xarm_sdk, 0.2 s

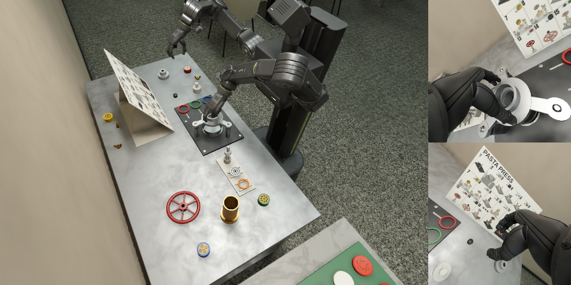R 432 -330 242, 0 0 -100, 100 -2 0, 44, tips 13 11 104, 20 67 105, 6 67 105, -8 34 55, -18 33 50. L 424 -7 118, 1 -3 -100, -97 -22 0, 76, tips 12 5 105, 19 -84 106, 5 -83 105, -8 -34 55, -18 -33 49. Base. Camera 790 656 916, -29 -52 -80, -87 49 0
right.set_servo_cartesian([431.8, -330.4, 242.0, -179.9, 0.2, 88.9])
right.set_gripper_position(461)
right.move_thumb(12.9, 10.9, 104.2)
right.move_index(20.0, 67.1, 105.1)
right.move_middle(5.6, 67.3, 105.2)
right.move_ring(-8.1, 34.2, 55.3)
right.move_little(-18.1, 32.8, 49.7)
left.set_servo_cartesian([423.5, -6.7, 118.3, -179.9, -2.0, -77.1])
left.set_gripper_position(804)
left.move_thumb(12.2, 5.4, 104.6)
left.move_index(19.5, -83.7, 105.6)
left.move_middle(5.2, -83.2, 105.4)
left.move_ring(-8.2, -33.9, 54.5)
left.move_little(-18.0, -33.1, 49.4)
base.move(0.0, 0.0, 0.0)

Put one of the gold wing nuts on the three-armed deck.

right.set_servo_cartesian([431.6, -330.4, 242.2, -179.9, 0.2, 88.9])
right.set_gripper_position(459)
right.move_thumb(13.0, 10.6, 104.2)
right.move_index(20.0, 66.7, 105.2)
right.move_middle(5.6, 67.5, 105.2)
right.move_little(-18.2, 32.3, 49.7)
left.set_servo_cartesian([424.5, -2.5, 153.7, -180.0, -2.0, -77.9])
left.move_thumb(12.4, 5.9, 104.5)
left.move_index(19.4, -84.1, 105.4)
left.move_middle(5.6, -83.3, 105.4)
left.move_ring(-8.2, -33.8, 55.3)
left.move_little(-18.0, -33.2, 49.6)
base.move(0.0, 0.1, 0.0)
